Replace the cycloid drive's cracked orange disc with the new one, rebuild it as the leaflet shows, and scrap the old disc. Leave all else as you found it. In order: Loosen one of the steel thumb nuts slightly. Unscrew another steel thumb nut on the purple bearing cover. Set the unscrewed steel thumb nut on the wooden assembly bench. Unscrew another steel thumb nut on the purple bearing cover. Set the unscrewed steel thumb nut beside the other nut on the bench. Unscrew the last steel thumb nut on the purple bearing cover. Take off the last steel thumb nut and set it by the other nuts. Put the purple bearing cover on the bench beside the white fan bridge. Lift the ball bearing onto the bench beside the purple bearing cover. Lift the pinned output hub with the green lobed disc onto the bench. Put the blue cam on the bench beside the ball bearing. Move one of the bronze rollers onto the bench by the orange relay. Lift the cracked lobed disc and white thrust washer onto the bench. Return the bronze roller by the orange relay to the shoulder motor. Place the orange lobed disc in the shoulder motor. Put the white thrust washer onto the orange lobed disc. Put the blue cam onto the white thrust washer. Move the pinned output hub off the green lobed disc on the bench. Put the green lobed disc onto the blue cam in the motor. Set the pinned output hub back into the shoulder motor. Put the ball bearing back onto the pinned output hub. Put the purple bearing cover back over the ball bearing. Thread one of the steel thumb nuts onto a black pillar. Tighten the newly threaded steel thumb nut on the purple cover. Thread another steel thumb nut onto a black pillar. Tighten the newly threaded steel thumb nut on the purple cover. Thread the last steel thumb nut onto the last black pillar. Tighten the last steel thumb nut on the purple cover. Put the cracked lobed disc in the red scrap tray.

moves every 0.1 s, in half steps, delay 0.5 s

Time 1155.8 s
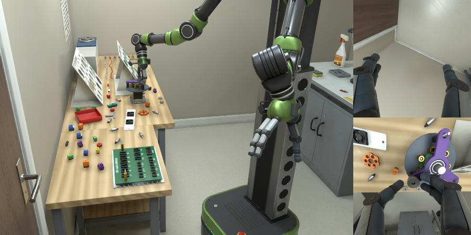C526 R450676745498600507461493592034t500474646i512525647m488525647e520595721 L564618443485588455588533535126t500575645i512426647m488426647e591587538

R504498502502410499500
R503498501502410499500
R504498502502410499500
R502498503500410500500
R502498503500410500500
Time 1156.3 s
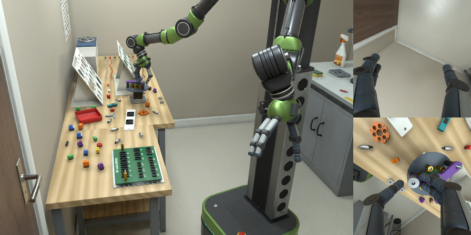C526 R450676746493600504411492545034t500474646i512525647m488525647e514591720 L564618443485588455588533535126t500575645i512426647m488426647e591587538

R501498502500410500500
R500500500502410499500
R498500501502412499500
R499500503500414500500
R501500502500418500500
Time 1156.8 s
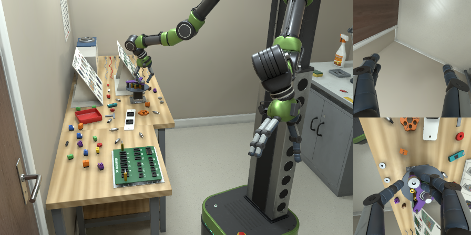C526 R450676746493600499403492476034t500474646i512525647m488525647e515593716 L564618443485588455588533535126t500575645i512426647m488426647e591587538

R500500500501428502500
R500500500501442502500
R501498502501458502500
R499498503500470500500
R501500502500484500500
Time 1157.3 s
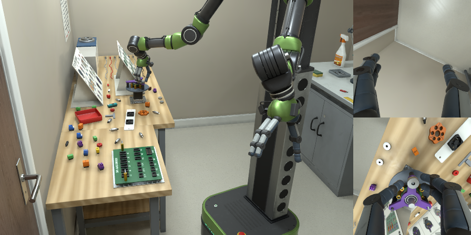C526 R450676746496600494440493420034t500474646i512525647m488525647e521598711 L564618443485588455588533535126t500575645i512426647m488426647e591587538

hold
hold
hold
Rt500506500i500495500m500495500
hold
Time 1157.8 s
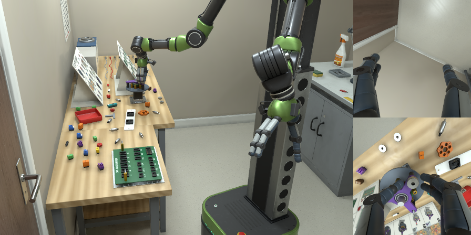C526 R450676746498600493474493404034t500474646i512525647m488525647e527602709 L564618443485588455588533535126t500575645i512426647m488426647e591587538

Rt500506500i500495500m500495500
Rt500506500i500495500m500495500
Rt500506500i500495500m500495500
Rt500501500i500495500m500495500
Rt500503499i500499500m500499500
Rt500510496i500494498m500493498
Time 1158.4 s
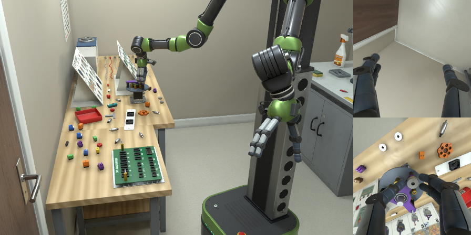C526 R450676746498600494476493403026t500479646i512521647m488521647e528602708 L564618443485588455588533535126t500575645i512426647m488426647e591587538

Rt500519492i500488495m500488495
Rt500524489i500484493m500483493
hold
Rt500522490
Rt500521490
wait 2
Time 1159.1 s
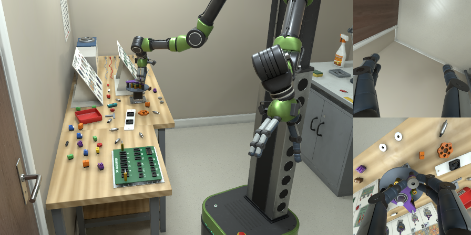C526 R450676746498600494476493403017t500483646i512517646m488517647e528602708 L564618443485588455588533535126t500575645i512426647m488426647e591587538

R502496499500506500500
R502496499500514500500
R502496499500528500500
R502496499500538500500
R503496501500548500500
R503496501500554500500
R504496499500556500500
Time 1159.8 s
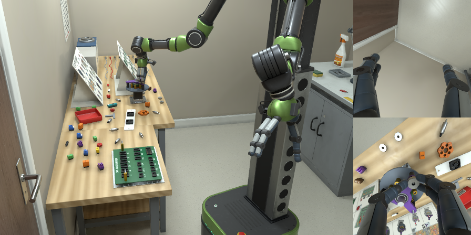C526 R450676747498600494475493403016t500484645i512516646m488517647e528602709 L564618443485588455588533535126t500575645i512426647m488426647e591587538

R504496499500556500500
R504496499500556500500t500518493i500487496m500485494
R504496499500556500500t500518492i500487495
R503496501500556500500m500484493
R503496501500556500500
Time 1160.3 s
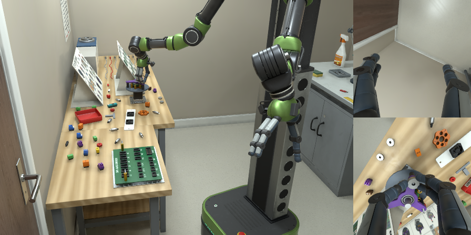C526 R450676746496600495444493417015t500484645i512516646m488517647e524599710 L564618443485588455588533535126t500575645i512426647m488426647e591587538

R503496501500556500500
R503496501500556500500t500519492i500486495m500483493
R503496501498556501500t500520491i500485494m500482493
R503496501498556501500
R503496501500556500500
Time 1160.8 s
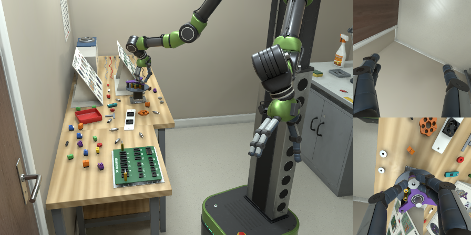C526 R450676746494600497414493449015t500484645i512516646m488517647e519596712 L564618443485588455588533535126t500575645i512426647m488426647e591587538

R503496501500556500500
R503496501500556500500
R503496501498556501500
R503496501498556501500
R503496501500556500500
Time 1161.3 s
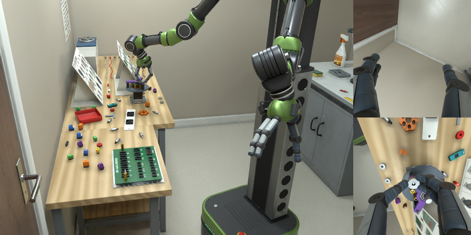C526 R450676746493600500401493490015t500484645i512516646m488517647e515593716 L564618443485588455588533535126t500575645i512426647m488426647e591587538

R503496501500556500500
R503496501500556500500
R503496501498556501500
R503496501498556501500
R503496501500556500500
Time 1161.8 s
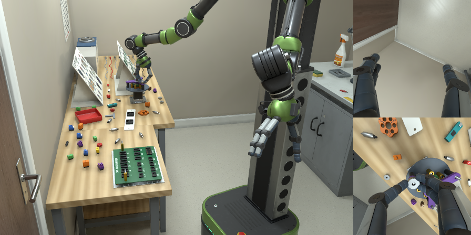C526 R450676745494600503406493533015t500484645i512516646m488517647e513591718 L564618443485588455588533535126t500575645i512426647m488426647e591587538

R503496501500556500500
R503496501501556502500
R503496501501556502500
R503496501501556502500
R503496501498556501500
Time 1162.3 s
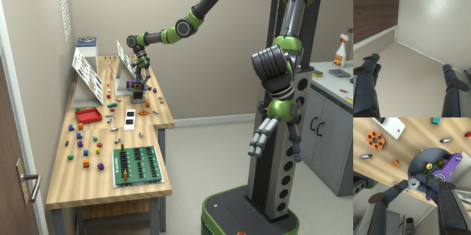C526 R450676745496600505429493570015t500484645i512516646m488517647e514591721 L564618443485588455588533535126t500575645i512426647m488426647e591587538

R503496501498556501500
R503496501501556502500
R503498501501556502500
R503498501501556502500
R503496501501556502500
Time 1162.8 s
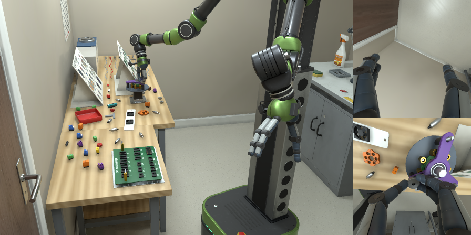C526 R450676745499600507464493593015t500484645i512516646m488517647e518594721 L564618443485588454588533535126t500575645i512426647m488426647e591587538

R504496499501556502500
R504498499500556500500
R504498499498558501500t500519492m500481492
R503498501501558502500
R504498499501556502500
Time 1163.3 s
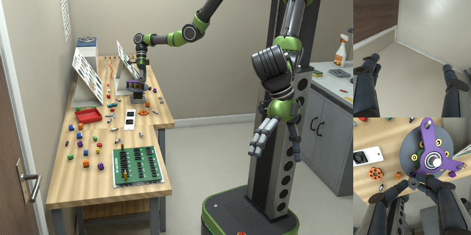C526 R449676745502600507507493600015t500484645i512516646m488517646e523597720 L564618443485588454588533535126t500575645i512426647m488426647e591587538

R504496499501556502500
R504496499501556502500
R504498499500556500500
R504498499500556500500
R504496499501558502500
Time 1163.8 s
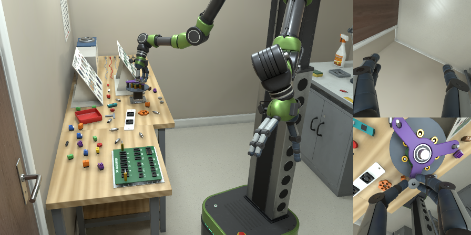C526 R449676745504600506545493589015t500484645i512516646m488517646e529601717 L564618443485588454588533535126t500575645i512426647m488426647e591587538

R504496499501558502500
R503496498501558502500
R503496498502556499500
R505498497502556499500
R505498497503556501500
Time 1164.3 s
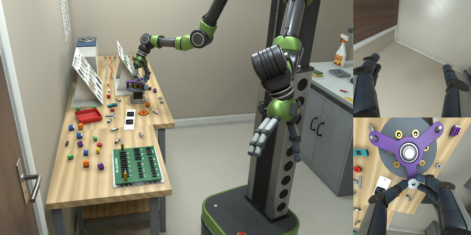C526 R449676746507600503581493559015t500484645i512515646m488517646e534604714 L564618443485588454588533535126t500575645i512426647m488426647e591587538

R505498497501554502500
R505496497501550502500
R503498498500540500500
R503498501503530501500
hold
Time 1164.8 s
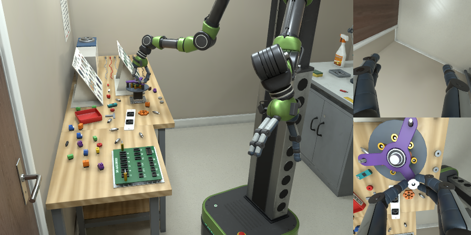C526 R449676746508600500598493519015t500484645i512514646m488517646e538606711 L564617443485588454588533535126t500575645i512426647m488426647e591587538

hold
R503498501500504500500
R503498501500502500500
hold
hold
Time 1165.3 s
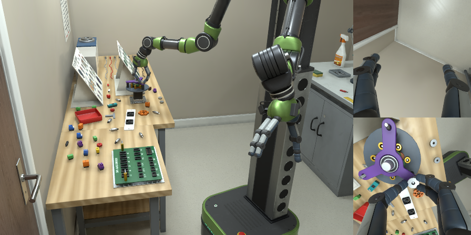C526 R449676746507600498599493488013t500484645i512515646m488515646e540607709 L564618443485588455588533535126t500575645i512426647m488426647e591587538

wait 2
Ri500486494m500486494
hold
Rt500514494i500489495m500489495
Rt500506498i500496498m500496498
Rt500499500i500501500m500501500
Rt500498500i500502500m500502500
Rt500497500i500503500m500503500
Rt500497500i500504500m500504500
Rt500491500i500509501m500508501
hold
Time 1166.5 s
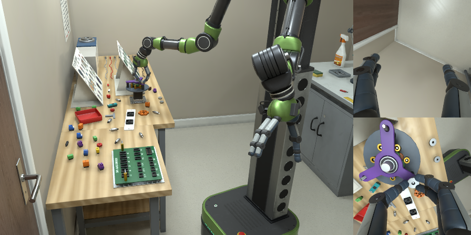C526 R449676746507600498599493486013t500484645i512515646m488515645e541607709 L564618443485588455588533535126t500575645i512426647m488426647e591587538

Rt500495500m500505501
Ri500502500m500503500
Rm500502500
hold
hold
hold
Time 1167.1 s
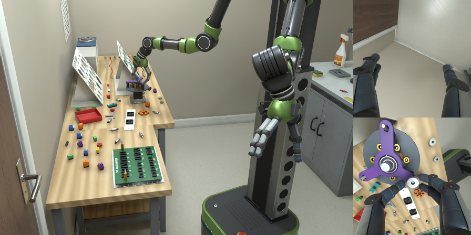C526 R449676746507600498599493486030t500476645i512523646m488522646e541607709 L564618443485588455588533535126t500575645i512426647m488426647e591587538

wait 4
R503498501500492500500
R502498499500482500500
R502500499500468500500
R503500501500456500500
R503500501500440500500
R503498501500426500500
R503498501500416500500
R503500498498410501500
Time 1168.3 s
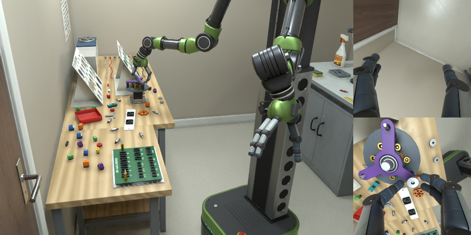C526 R449676746507600499599493490034t500474645i512525646m488525646e541607709 L564618443485588455588533535126t500575645i512426647m488426647e591587538

R502500499498408501500
R503500501499406498500
R503498501499406498500
R504498499499406498500
R504498499498408501500
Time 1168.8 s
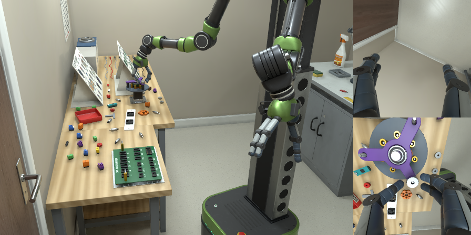C526 R449676745507600503593492537034t500474645i512525646m488525646e538605712 L564618443485588455588533535126t500575645i512426647m488426647e591587538

R504498499498408501500
R504498502500406500500
R504498502499406498500
R504498502499406498500
R504498502499408498500
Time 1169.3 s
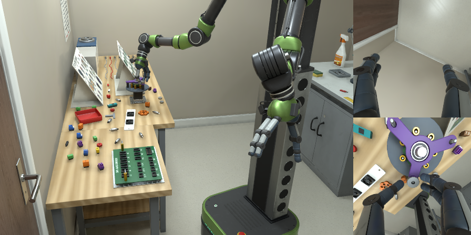C526 R450676745504600507545492589034t500474645i512525646m488525646e530601717 L564618443485588455588533535126t500575645i512426647m488426647e591587538

R504498502500408500500
R502496503500408500500
R504498502500406500500
R502496503502406499500
R503498501502406499500
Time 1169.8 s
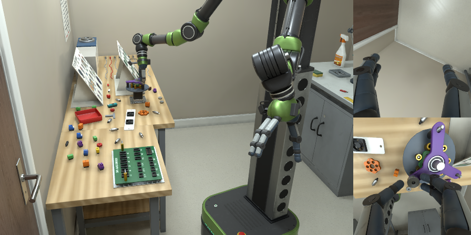C526 R450676745498600507474493596034t500474645i512525646m488525646e521595721 L564618443485588455588533535126t500575645i512426647m488426647e591587538

R503498501502408499500
R503498501500408500500
R502498503500406500500
R501498504500406500500
R501500502502406499500
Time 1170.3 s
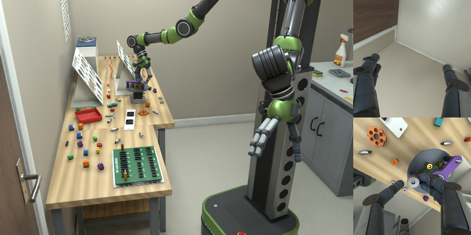C526 R450676746494600504416493554034t500474645i512525646m488525646e514591720 L564618443485588455588533535126t500575645i512426647m488426647e591587538

R501498502502408499500
R503496501502406499500
R501492502500406500500
R501490502500406500500
R500486500500408500500
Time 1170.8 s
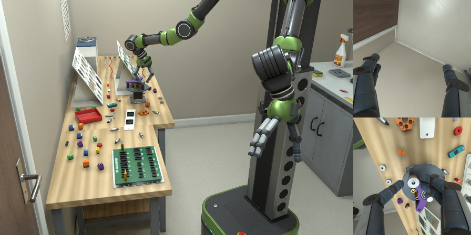C526 R450676746492600499401492485034t500474645i512525646m488525646e515593716 L564618443485588455588533535126t500575645i512426647m488426647e591587538

R500482500501408502500
R498480501501408502500
R499480503501406502500
R499480503500406500500
R501478502500408500500
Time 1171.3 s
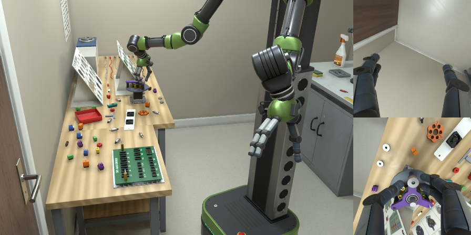C526 R450675746495600494437493423034t500474645i512525646m488525646e522598711 L564618443485588455588533535126t500575645i512426647m488426647e591587538

R500480500500410500500
R498482501501416502500
R501486502501426502500
R501486502499440503500
R503490501498454501500
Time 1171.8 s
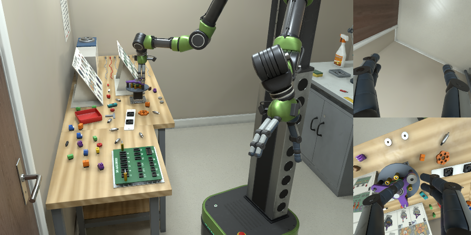C526 R450671746500600493504493400034t500474645i512525646m488525646e532604707 L564618443485588455588533535126t500575645i512426647m488426647e591587538

R501492502500468500500
hold
R501498502500494500500
hold
hold
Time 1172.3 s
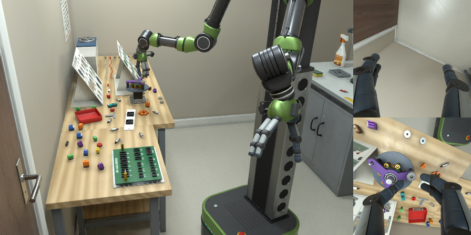C526 R449667746504600495561493421034t500474645i512525646m488525646e539607706 L564618443485588455588533535126t500575645i512426647m488426647e591587538

R507500500t500498500i500502500m500502500
R512500496
R522500492
R529498489t500499500
R538498488
R546498485
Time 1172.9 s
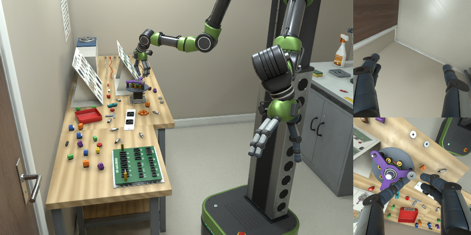C526 R449666746505600495572493431034t500474645i512525646m488525646e540607707 L564618443485588455588533535126t500575645i512426647m488426647e591587538

R555500481
R562502477
R568508475
R571514473
R571522473
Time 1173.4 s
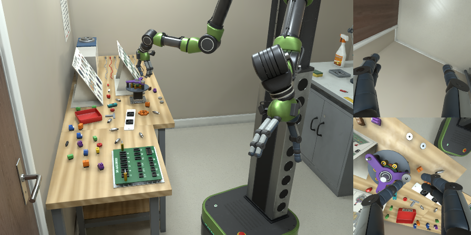C526 R454666744505600495572493431038t500472645i512527646m488527646e545608705 L564618443485588455588533535126t500575645i512426647m488426647e591587538

R568530472500502500500 L501498502
R565540474500504500500
R562548477
R552552481497504499500
R541552486
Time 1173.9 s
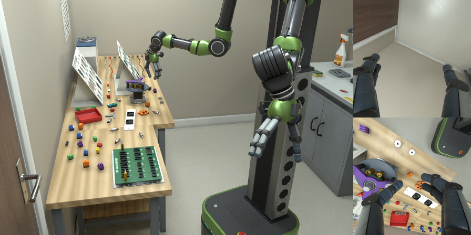C526 R467667739504600495572493430038t500472645i512527646m488527646e559611700 L564618443485588455588533535126t500575645i512426647m488426647e591587538

R526552492
R517550496500502500500
R509546499
R506542501
R502534503
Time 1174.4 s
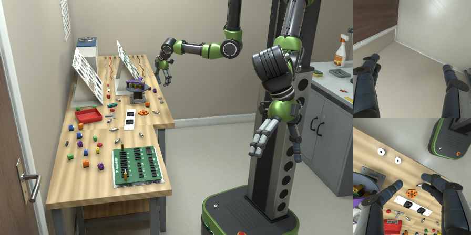C526 R481676733504600495570493429038t500472645i512527646m488527646e572612694 L564618443485588455588533535126t500575645i512426647m488426647e590587538

R502528503
R502520503
R502514503
hold
R501504502
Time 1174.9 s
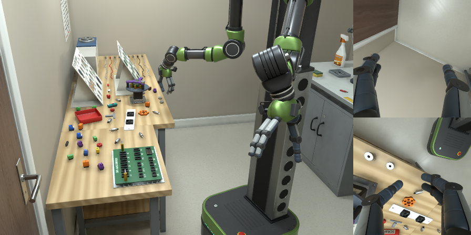C526 R485687731505600494569493428038t500472645i512527646m488527646e574612694 L564618443485588455588533535126t500575645i512426647m488426647e590587538

hold
R501500502
hold
hold
hold
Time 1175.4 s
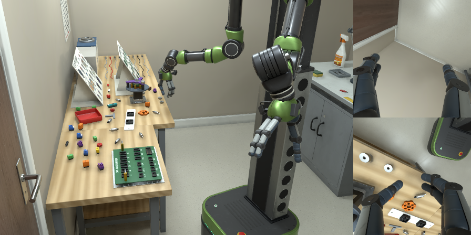C526 R485692731505600494569493428038t500472645i512527646m488527646e573612694 L564618443485588455588533535126t500575645i512426647m488426647e590587538

hold
R499500503
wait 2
B500496500
B500484500
B500469500
B500460500
B500462500
B500473499
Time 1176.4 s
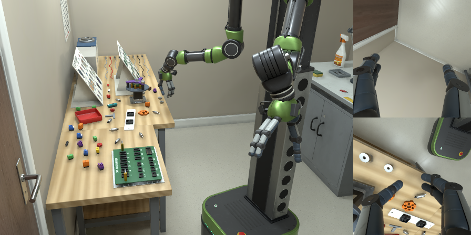C526 R485692731505600494569493428038t500472645i512527646m488527646e573612694 L564618443485588455588533535126t500575645i512426647m488426647e590587538

hold
hold
hold
hold
hold
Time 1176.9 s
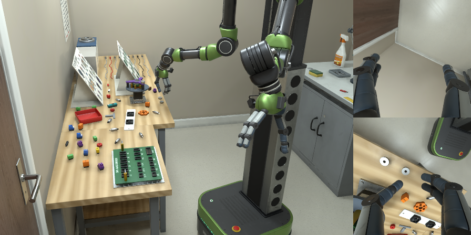C526 R478692746505600494569493428038t500472645i512527646m488527646e566612708 L557617457485588454588533535126t500575645i512426647m488426647e584587552

hold
hold
hold
hold
hold
